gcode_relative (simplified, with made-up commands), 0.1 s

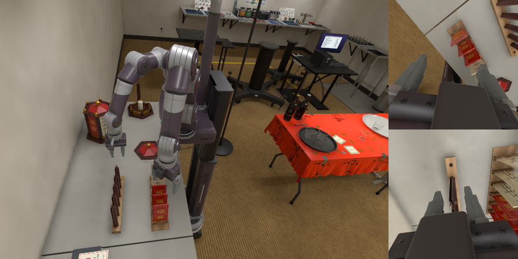R 368 132 246, 0 0 -100, -100 -6 0, 40. L 153 420 361, 0 1 -100, 71 -71 0, 94. Base. Camera 232 961 1105, -22 -74 -63, -97 18 13

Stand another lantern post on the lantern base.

T1 G91 G1 X1.1 Y11.8 Z-3.4 A-0.2 B0.2 C-1.0 S40.5
